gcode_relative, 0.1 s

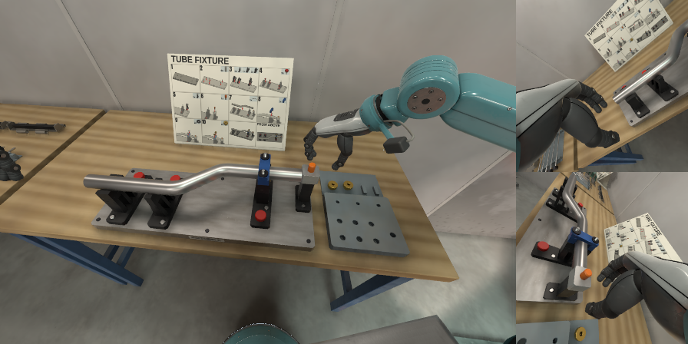R 456 -222 1011, 0 -1 -100, 72 69 -1, 45, tips 15 16 125, 21 77 126, 5 75 125. L 399 361 1097, 0 0 -100, -98 17 0, 50, tips 15 -14 125, 24 -80 126, 7 -79 125. Base. Camera 155 -13 1337, 66 -11 -75, -17 -99 0

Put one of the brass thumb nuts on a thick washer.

T1 G91 G1 X1.8 Y-15.0 Z-11.6 A0.1 B0.0 C-1.0 S37.7
T1 M100 (thumb) 1.1 4.5 -0.9
T1 M100 (index) -0.1 -2.7 -1.0
T1 M100 (middle) 0.0 -2.6 -1.0
T2 G91 G1 X0.0 Y0.0 Z0.0 A0.0 B0.0 C0.0 S50.4
